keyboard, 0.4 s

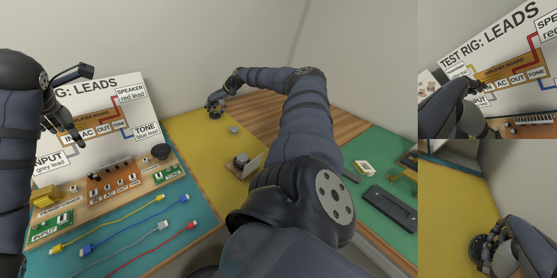R 31 460 689, 0 100 -1, -97 0 22, 8, tips 19 31 106, 18 63 108, 6 44 71, -10 41 64, -21 40 58. L -380 291 329, 0 100 0, 78 0 -62, 96, tips 15 12 123, 21 -106 124, 4 -106 125, -13 -107 122, -28 -104 102. Camera 480, 0 68 73, 100 0 0

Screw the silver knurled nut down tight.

R> x4 thumb -13 4 0 index 11 -5 0
